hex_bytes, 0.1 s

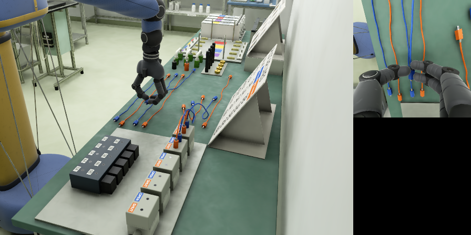R -98 571 1144, -6 100 4, 90 7 -42, 2, tips 0 -15 159, 15 6 160, -15 14 160. Camera 622, 1 49 87, 100 -2 0

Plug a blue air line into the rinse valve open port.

7A58307057F682C7FDFEF80080E7F48007F07F48007E77F3
